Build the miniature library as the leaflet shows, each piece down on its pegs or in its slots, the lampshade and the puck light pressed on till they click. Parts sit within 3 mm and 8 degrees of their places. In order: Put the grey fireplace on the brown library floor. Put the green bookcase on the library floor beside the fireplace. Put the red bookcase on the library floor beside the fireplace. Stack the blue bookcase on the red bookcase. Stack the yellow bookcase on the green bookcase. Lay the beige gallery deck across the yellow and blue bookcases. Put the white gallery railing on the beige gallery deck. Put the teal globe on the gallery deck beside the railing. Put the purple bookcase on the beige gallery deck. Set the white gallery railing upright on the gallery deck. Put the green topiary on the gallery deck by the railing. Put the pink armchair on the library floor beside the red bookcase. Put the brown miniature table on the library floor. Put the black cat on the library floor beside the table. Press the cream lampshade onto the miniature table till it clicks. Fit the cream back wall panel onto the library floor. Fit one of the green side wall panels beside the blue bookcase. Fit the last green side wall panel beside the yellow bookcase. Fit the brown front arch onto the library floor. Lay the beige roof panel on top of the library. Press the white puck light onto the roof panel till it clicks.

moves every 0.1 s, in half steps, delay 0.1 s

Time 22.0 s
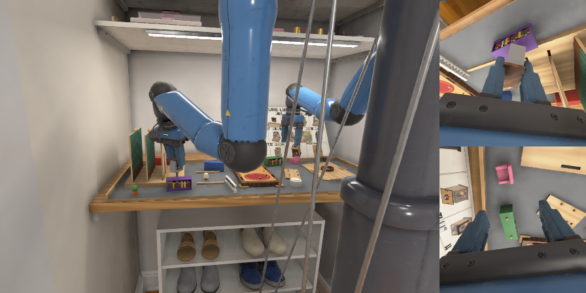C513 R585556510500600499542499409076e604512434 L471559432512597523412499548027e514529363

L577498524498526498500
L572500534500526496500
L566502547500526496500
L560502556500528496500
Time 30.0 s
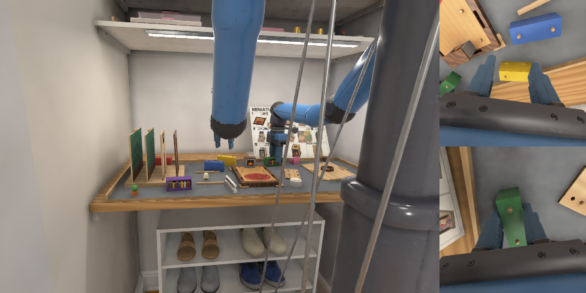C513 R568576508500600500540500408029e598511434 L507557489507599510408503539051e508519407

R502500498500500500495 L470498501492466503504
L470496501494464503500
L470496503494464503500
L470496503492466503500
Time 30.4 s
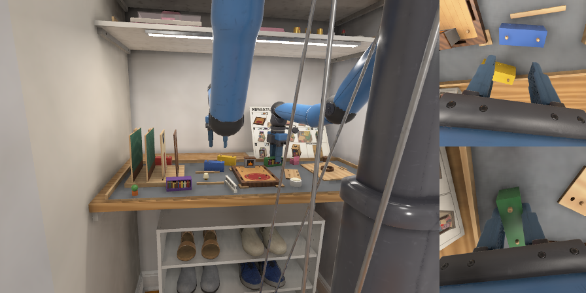C513 R568576508500600500540500408029e598511434 L501557490504600506401503515051e507518409

L472496503492466503505
L472498503494464503500
L470500505496464502500
L468502505498464502500
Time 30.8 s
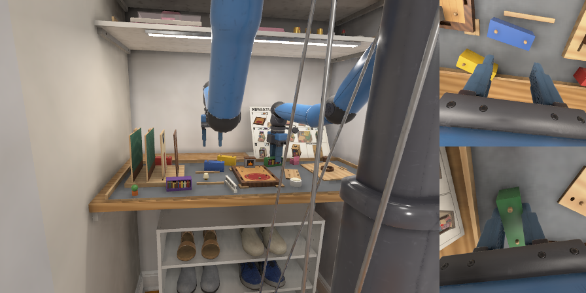C513 R568576508500600500540500408029e598511434 L494556491501600501401501488056e505516413

L466504506500464500500
L468504505500464500500
L468502505500464500500
L468502505500464500500
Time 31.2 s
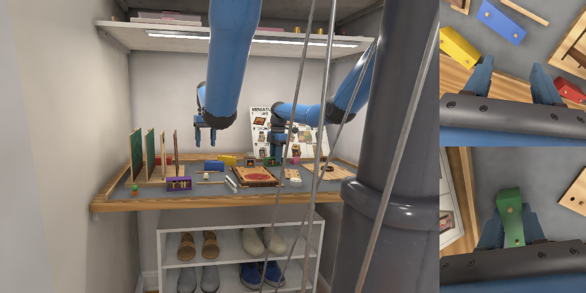C513 R568576508500600500540500408029e598511434 L487557492500600500408500460056e502515415

L468502505500464500500
L468504503500466500500
L466504504500466500500
L466504504500464500500
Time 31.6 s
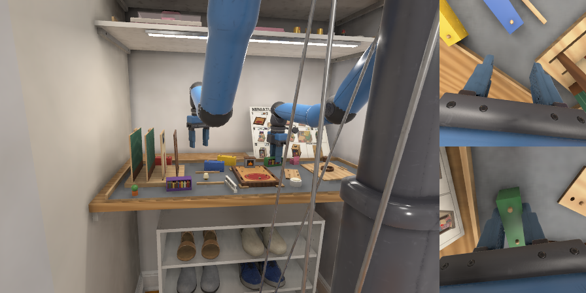C513 R568576508500600500540500408029e598511434 L479558493500600500425500434056e498513417

L468502503502464500500
L468502503502464502500
L468504503500464502500
L468504505500464500500
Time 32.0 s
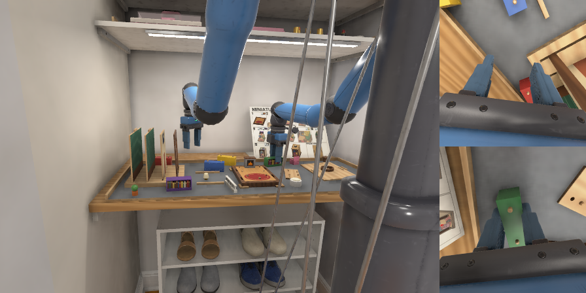C513 R568576508500600500540500408029e598511434 L472559494500600501443500417056e495512418

L466502506500464500500
L468502503500464500500
L468502503500464500500
L470502503500464500500
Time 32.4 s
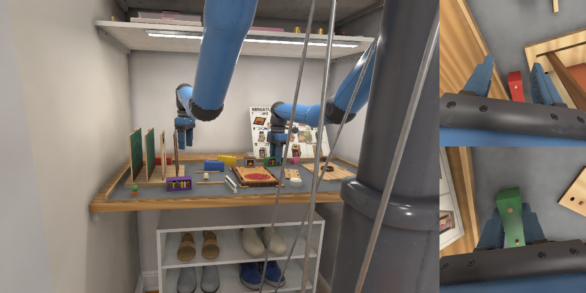C513 R568576508500600500540500408029e598511434 L465560495500600500469500405056e492509420

L470502503500466500500
L472502503500470500500
L478502504502474500500
L486502504502482500500
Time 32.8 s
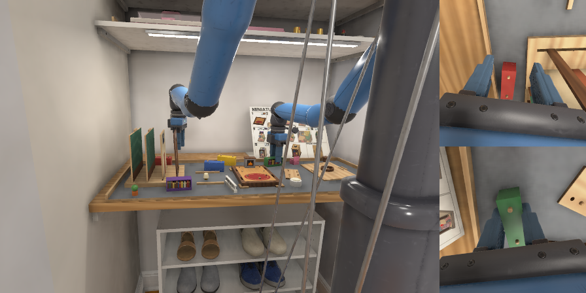C513 R568576508500600500540500408029e598511434 L458561496500600500497500400056e488506422

L490502501500490500500
hold
hold
hold
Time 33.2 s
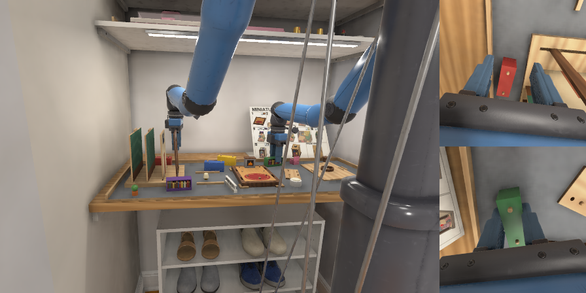C513 R568576508500600500540500408029e598511434 L456561497500600500504500400056e487506423

R498488500 L498502500500500500495
R498474498 L494504501
R498460496500502500500 L488504499
R497454492500506500500 L482506500500502502500
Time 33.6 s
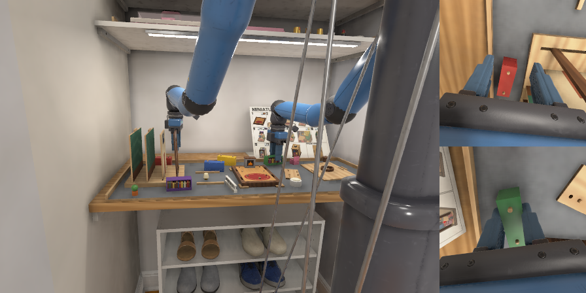C513 R568573508500600500540500408029e598511433 L455562497500600500504500400056e487505423

R495466489500516500500 L478508500
R492484483500526500500 L476510501500502500495
R490494481500532500500 L478512500500504500500
R490498481500534500500 L480514500500504502495
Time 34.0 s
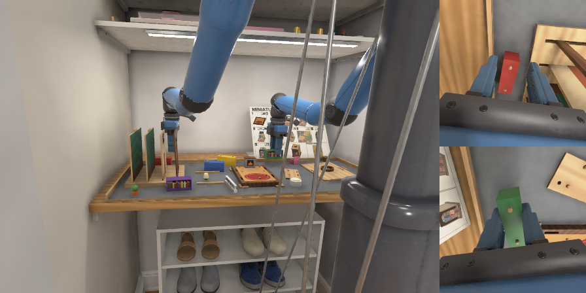C513 R567566505500600501528501404029e598513431 L451564497500600500503500400046e484503424

R490498481498532500500 L482518500
R490498483498532500500 L486518500
R490498483500532500500 L490520499
R490498481500532500500 L492522499
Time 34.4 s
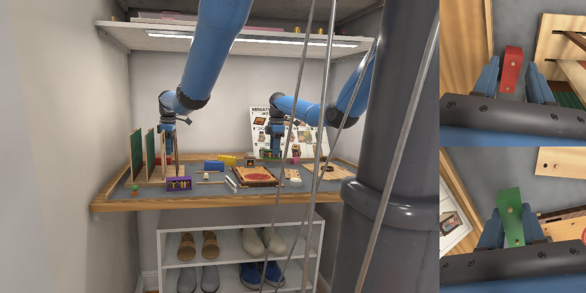C513 R565566501500600500503500400029e597514429 L447568497499600500501500400041e482502425

R490500481500532500500 L492524499
R488498481500532500500 L494522499
R488498481500532500500 L496520500
R490498481500532500500 L498518500
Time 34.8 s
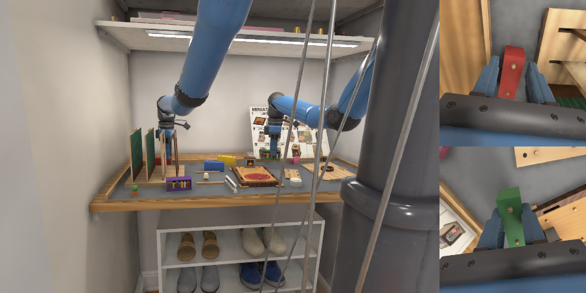C513 R562566497500600500478500403029e597516426 L445573497499600500501500400041e481500426

R490498481498532500500 L498512498
R488498481500532500500 L498508498
R488498481500532500500
R490498479500532500500 L500500500500500500495
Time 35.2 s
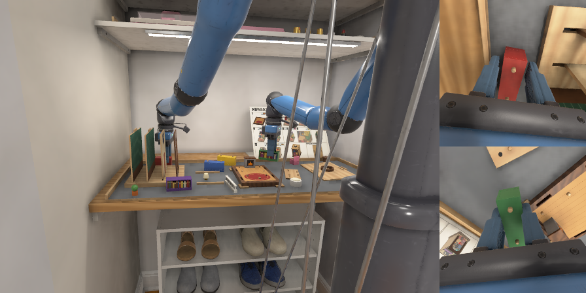C513 R560566493500600500454500411029e597517423 L444576497499600500501500400041e480499427

R490496479500532500500
R490496481500532500500
R490496483500532500500 L502498500500500500495
R490496481500532500500 L502498500500500500495
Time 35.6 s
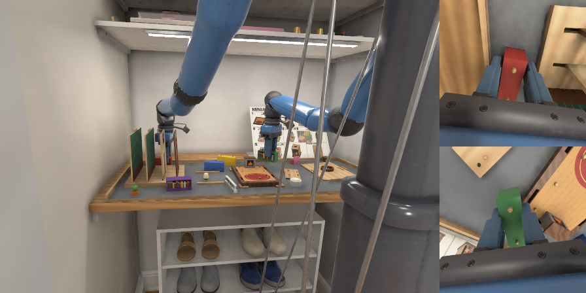C513 R557565489500600500433500426029e596518420 L444576497499600500501500400036e480498427

R490498479500532500500 L500500498500500500495
R490498481500532502500 L500500498500500500495
R490498481500532502500
R490498481498532500500
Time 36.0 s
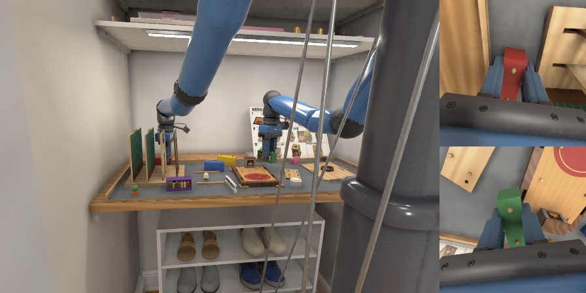C513 R555565485500600501417500445029e596520417 L444576497499600500501500400030e480499427

R490498481498532500500 L500500500500500500495
R490498481500532500500
R490498481500532500500
R488498481500532500500
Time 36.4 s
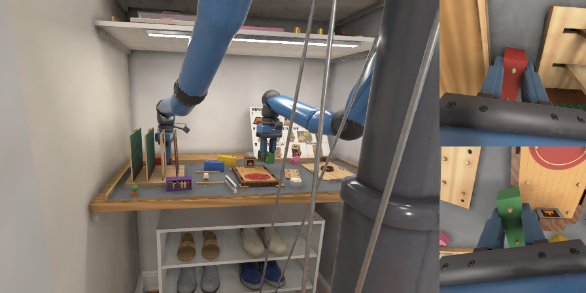C513 R552564480500600500404500470029e596521414 L444576497499600500501500400029e480499427

R484508484500524500500
R482518486500514500500
R485520490
R489516495
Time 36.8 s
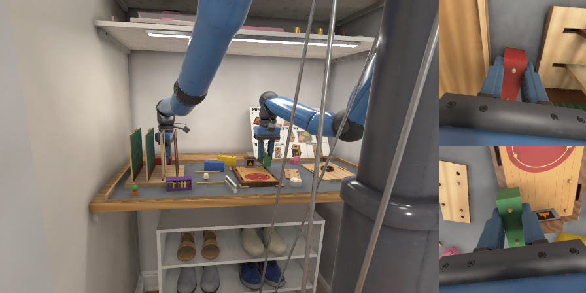C513 R549567476500600500401500486029e596521413 L444576497499600500501500400029e480499427

R496508498
hold
R500500500
hold
hold
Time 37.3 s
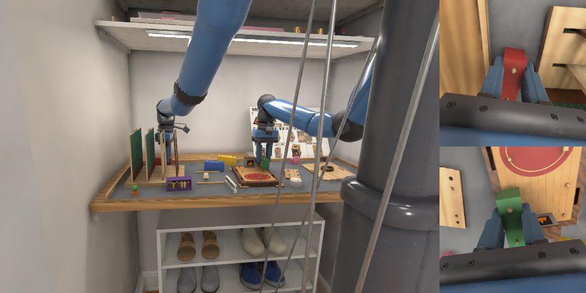C513 R548569476500600500401500486029e595521413 L444576497499600500501500400029e480499427

R498500500
R498502502
R498504502500502500500
R498504500
R498504500
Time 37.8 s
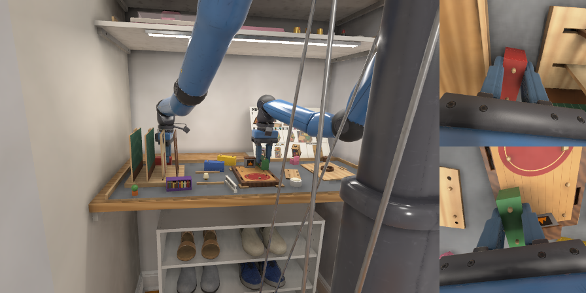C513 R548569476500600500401500486029e595521413 L444576497499600500501500400029e480499427

R500504500
R500506500
R500506500
R500498500
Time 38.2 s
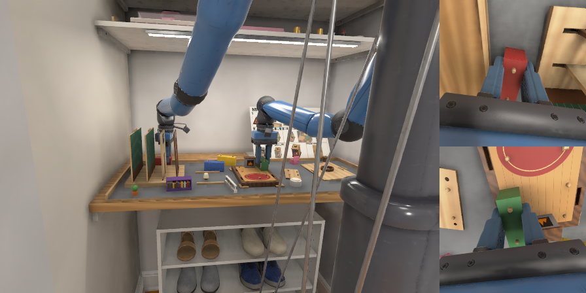C513 R548570476500600500401500487029e595521413 L444576497499600500501500400029e480499427

hold
hold
hold
hold
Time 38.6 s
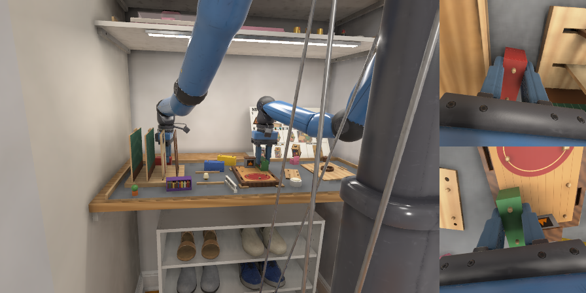C513 R548570476500600500401500487029e595521413 L444576497499600500501500400029e480499427

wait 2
R500502500
R500504500
R498506502
R498506502500500500500
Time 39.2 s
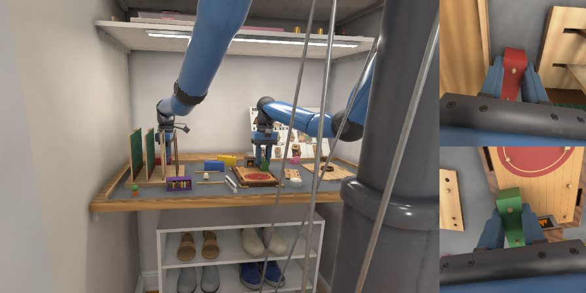C513 R548571476500600500401500487029e595521413 L445576497499600500501500400029e480499427

hold
hold
R498502502
R500504500
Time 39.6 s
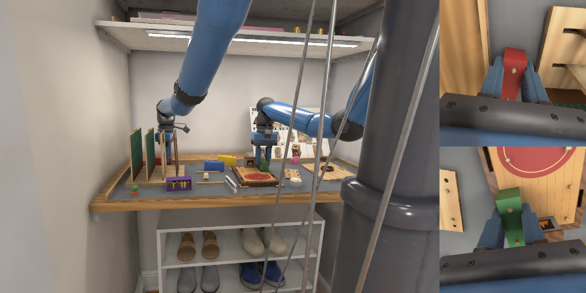C513 R548571476500600499401500486029e595521413 L445576497499600500501500400029e480499427

R500504500500500500500
R500506500
hold
R500508500
hold
R502506500
R502506498500500500500
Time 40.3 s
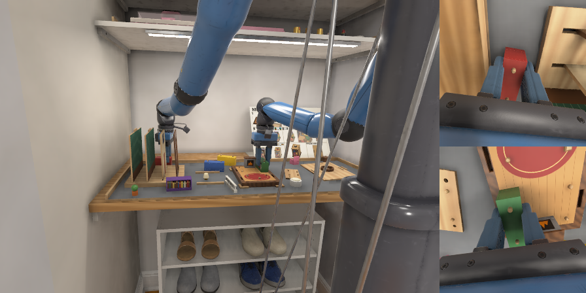C513 R548572476500600500401500486029e595521413 L445576497499600500501500400029e480499427

R500506500
R500506502
R502506500
hold
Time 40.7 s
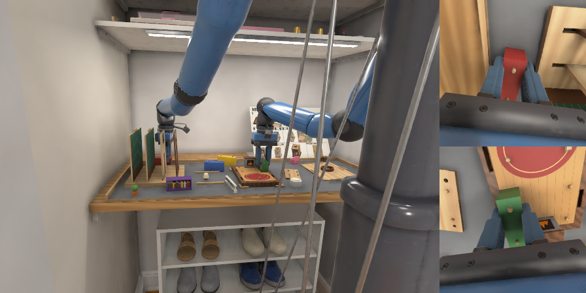C513 R548572476500600500401500486029e595521413 L445576497499600500501500400029e480499427

R502506498
hold
R500508498
R498506498
hold
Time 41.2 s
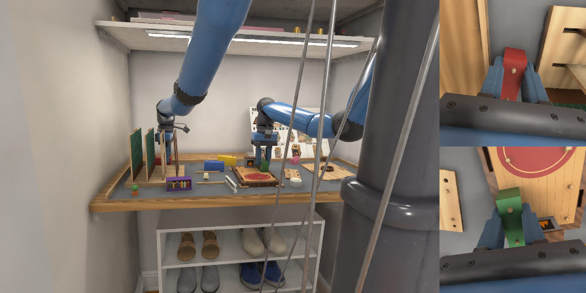C513 R548572476500600500401500486029e595521413 L444576497499600500501500400029e480499427

R500506500
R498506502
hold
R500506502
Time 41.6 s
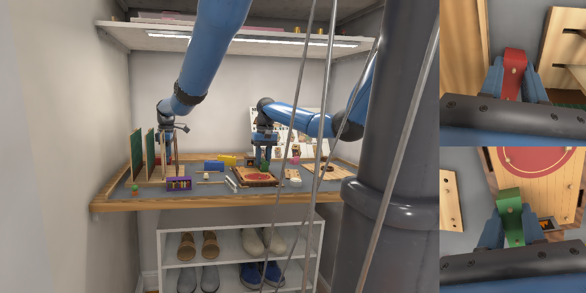C513 R548572476500600500401500486029e595521413 L445576497499600500501500400029e480499427

R500506504
R502506504
hold
R504506504
hold
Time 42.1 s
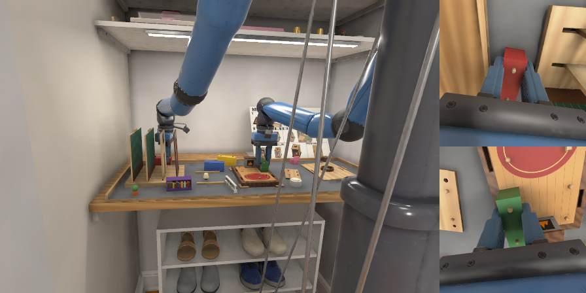C513 R548572476500600500401500486029e595521413 L444576496499600500501500400029e480499427

R506506501
R506508499
hold
R504506498
R506506495
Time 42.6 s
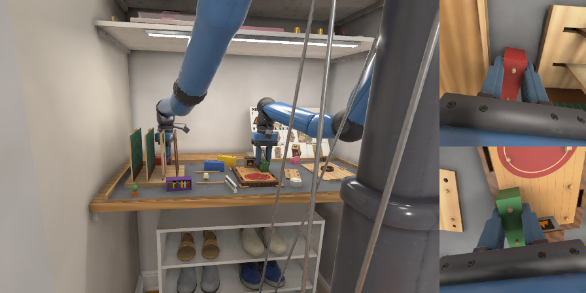C513 R548572476500600500401500486029e595521413 L444576497499600500501500400029e480499427

R504506496500500498500
R501508494
hold
R499508494
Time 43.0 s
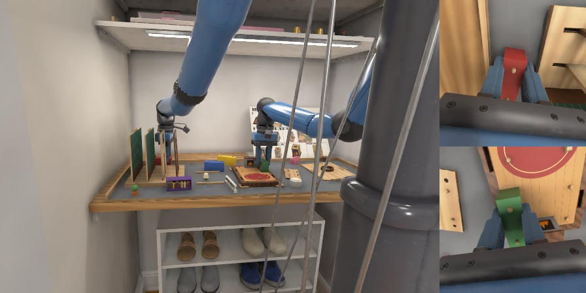C513 R548572476500600500401500486029e595521413 L444576497499600500501500400029e480499427

R497506494
hold
R496508496500500500500
R494506497
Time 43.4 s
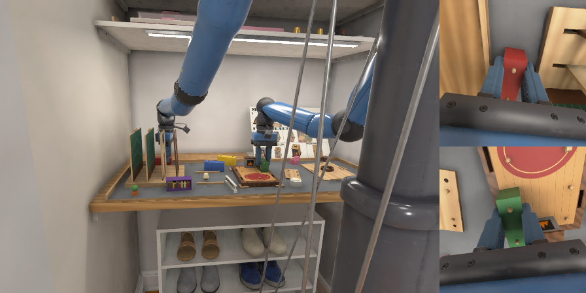C513 R548572476501600500401501486029e595521413 L445576497499600500501500400029e480499427

R494506499
R494506501
R494506503
R494506505
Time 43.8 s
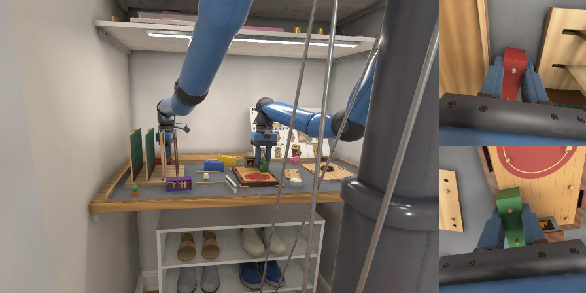C513 R548572476501600500401501486029e595521413 L445576497499600500501500400029e480499427

R495506507
R495506509
R497506508
R499506510
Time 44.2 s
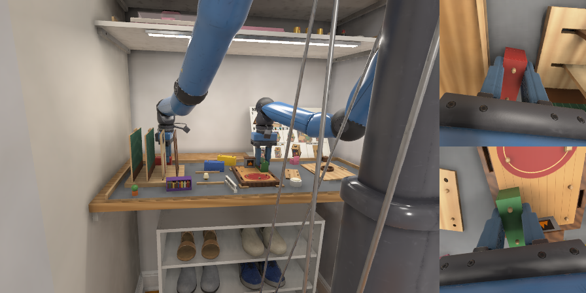C513 R547572476501600500401501486029e595521413 L445576496499600500501500400029e480499427

R501504508
R501504506
R502504504
R502506502
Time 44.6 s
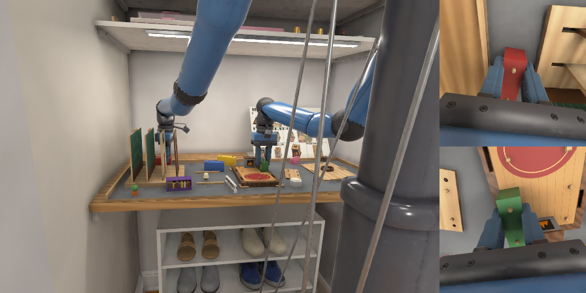C513 R548572476501600500401501486029e595521413 L444576496499600500501500400029e480499427

R504506500
R504506498
R504506496
hold
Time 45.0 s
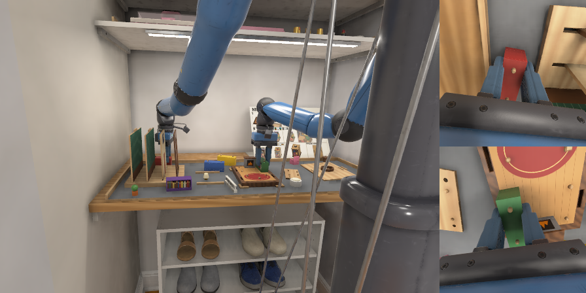C513 R548572476500600500401500486029e595521413 L444576497499600500501500400029e480499427

R504506498
R506506497
R508508495
hold
R509506493
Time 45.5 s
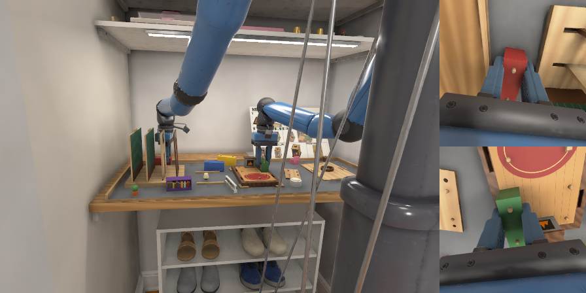C513 R548572476500600500401500486029e596521412 L444576497499600500501500400029e480499427

R511508493
R509508491
hold
R502498500500500500500 L502498500
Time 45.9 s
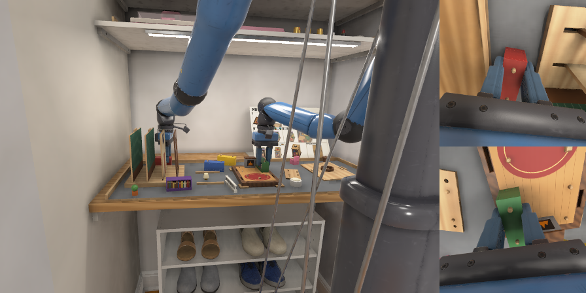C513 R548571476499600501401500486029e596522412 L444576497499600500501500400029e480499427

hold
hold
hold
hold
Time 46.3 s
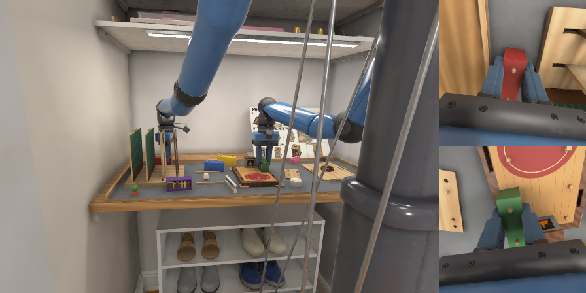C513 R548571476499600501401499486029e596522412 L445576497499600500501500400029e480499427

R502500500500500500515
R502500500500500500514 L502488500
L508474501
L518458500
L528450499
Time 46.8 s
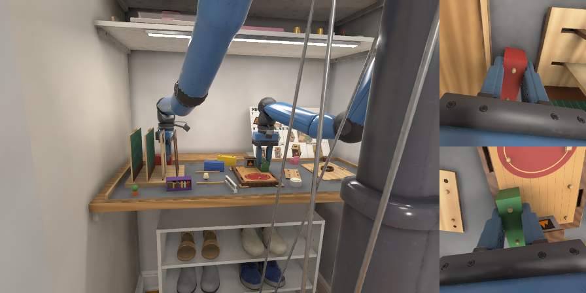C513 R548571476499600501401499486029e596522412 L445573497499600500501500400029e481500427

L548456499500502500500
L568468499498506500500
L580478499498506498500
R500498498 L585484501500506498500
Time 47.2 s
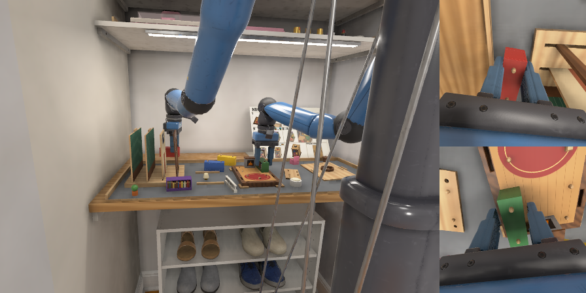C513 R548571476499600501401499486043e596522412 L456564497499600500499500400029e487505423

R500490498 L582486497500508498500
R502478500 L578486492500510498500
R502462500 L563490487500518500500
R508454499500500500504 L547494485500528500500
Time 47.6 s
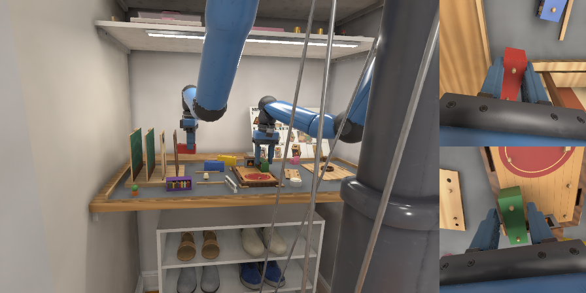C513 R548569476499600501401499486043e596522412 L474560496500600500493500400029e496510420

R528462499500506498500 L538498480498534500500
R548476497500512498510 L534500478498534500500
R564492497498514500500 L534500476500532500500
R576502498498516500506 L536500476500532500500
